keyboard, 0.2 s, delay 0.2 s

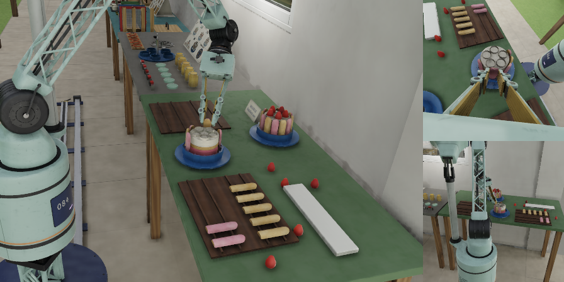R 33 630 1342, -11 79 -60, -98 0 18, 25. Base. Camera 743, 3 47 88, 100 -7 0

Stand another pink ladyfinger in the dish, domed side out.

> f6 x3
